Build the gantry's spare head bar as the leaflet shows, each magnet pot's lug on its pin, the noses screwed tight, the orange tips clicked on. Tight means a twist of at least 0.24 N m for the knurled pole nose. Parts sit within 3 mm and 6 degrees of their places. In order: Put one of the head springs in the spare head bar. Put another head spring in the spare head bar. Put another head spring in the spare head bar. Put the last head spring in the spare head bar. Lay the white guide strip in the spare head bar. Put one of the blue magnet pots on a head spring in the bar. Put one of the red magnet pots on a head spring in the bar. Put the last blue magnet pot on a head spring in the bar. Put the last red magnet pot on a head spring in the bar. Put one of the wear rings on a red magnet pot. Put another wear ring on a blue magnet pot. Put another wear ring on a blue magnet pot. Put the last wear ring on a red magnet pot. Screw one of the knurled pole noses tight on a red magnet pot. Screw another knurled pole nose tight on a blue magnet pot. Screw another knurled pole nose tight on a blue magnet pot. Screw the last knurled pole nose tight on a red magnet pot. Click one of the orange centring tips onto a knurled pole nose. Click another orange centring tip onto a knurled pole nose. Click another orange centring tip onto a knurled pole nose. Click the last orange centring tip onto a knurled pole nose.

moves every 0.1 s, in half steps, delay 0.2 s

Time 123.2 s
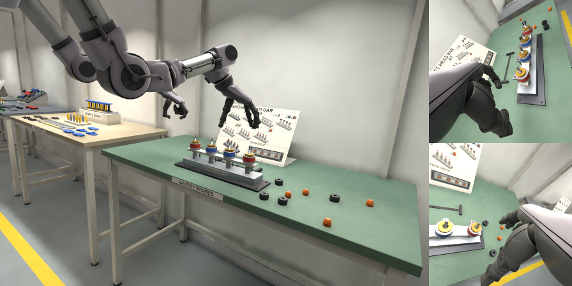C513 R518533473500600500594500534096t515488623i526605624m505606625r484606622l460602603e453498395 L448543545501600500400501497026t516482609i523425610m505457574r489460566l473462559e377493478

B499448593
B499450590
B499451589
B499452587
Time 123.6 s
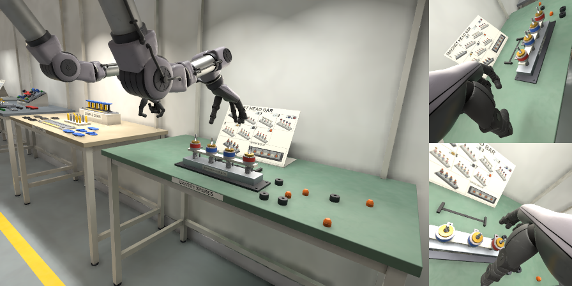C513 R507533491500600500582500557096t515488623i526605624m505606625r484606622l460602603e465498399 L421543542501600500404501471026t516482609i523425610m505457574r489460566l473462559e370493460

B499452586
B499453584
B499454582
B499455580
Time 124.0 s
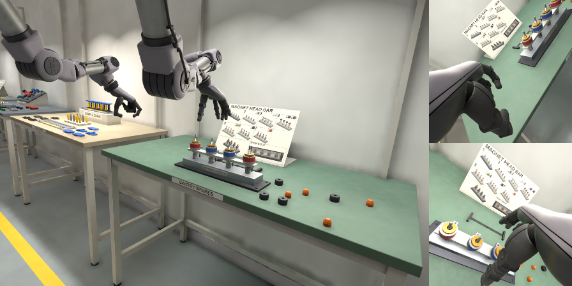C513 R492533505500600500565500576096t515488623i526605624m505606625r484606622l460602603e474498406 L396543534501600500415501448026t516482609i523425610m505457574r489460566l473462559e367493441

B499456578
B499459574
B499461569
B498463566
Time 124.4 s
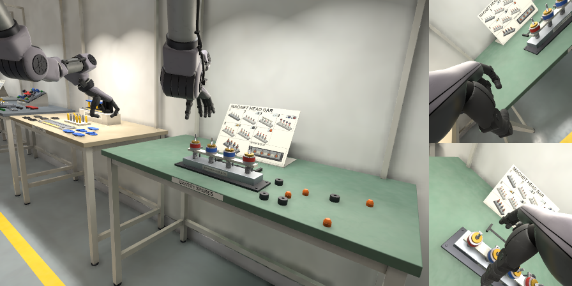C513 R477533515501600500547500588096t515488623i526605624m505606625r484606622l460602603e481498414 L377543521501600501429501430026t516482609i523425610m505457574r489460566l473462559e369493425

B498465563
B498468558
B499470555
B499472550
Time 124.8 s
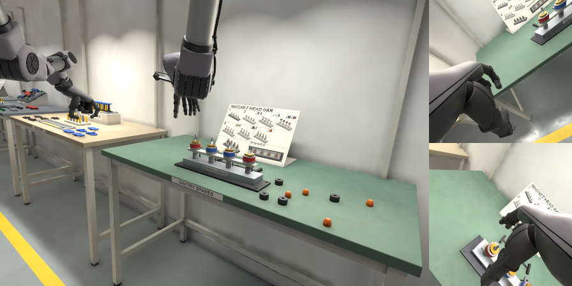C513 R462533520500600500529500596096t515488623i526605624m505606625r484606622l460602603e485498421 L363543507500600501443501418026t516482609i523425610m505457574r489460566l473462559e373493412

B499475544
B498477541
B498480536
B499483531
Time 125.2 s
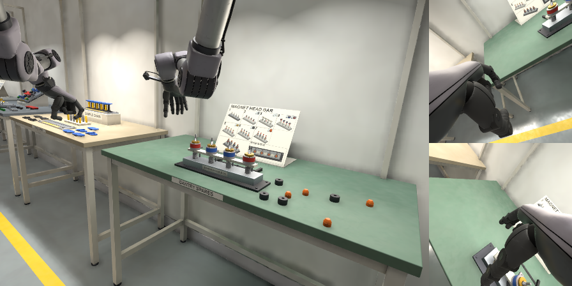C513 R451533522500600500516500599096t515488623i526605624m505606625r484606622l460602603e487498427 L354543496500600501455501411026t516482609i523425610m505457574r489460566l473462559e378493403

B499486526
B499489520
B499491515
B500494510
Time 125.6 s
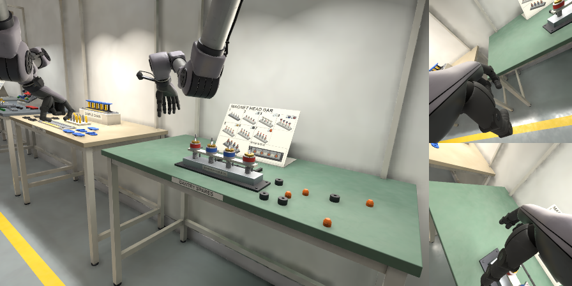C513 R444533522500600500507500600096t515488623i526605624m505606625r484606622l460602603e488498430 L350543488500600501462501407026t516482609i523425610m505457574r489460566l473462559e381493398

hold
hold
hold
hold
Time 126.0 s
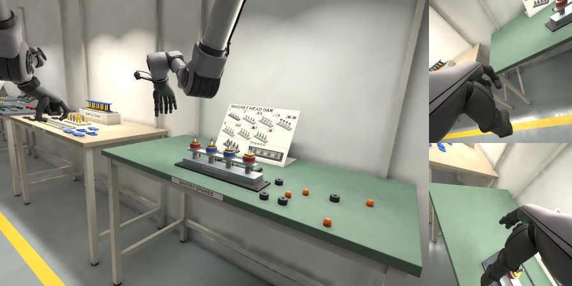C513 R442533523500600500505500600096t515488623i526605624m505606625r484606622l460602603e489498431 L349543486500600501465501406026t516482609i523425610m505457574r489460566l473462559e382493397

hold
R503500502502500501500
R512502507506504501500
R527504517513508501500
R542506526521510501500
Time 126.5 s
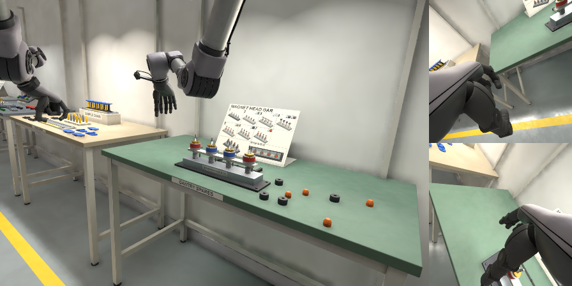C513 R442533523500600501505499600096t515488623i526605624m505606625r484606622l460602603e489499431 L349543486500600500465500406026t516482609i523425610m505457574r489460566l473462559e382493397

R556504535529512502500
R568500538537512504500
R577494539546510505500
R582486535551506506500
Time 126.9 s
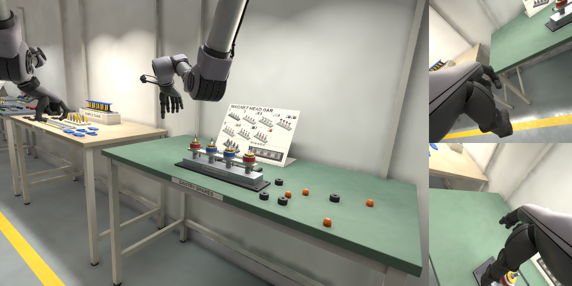C513 R452534529499598518513483598096t515488623i526605624m505606625r484606622l460602603e497502428 L349543486500600500465501406026t516482609i523425610m505457574r489460566l473462559e382493397

R584474528555502506500
R584462519560494506500
R579450509562484506500
R577440501562474503500
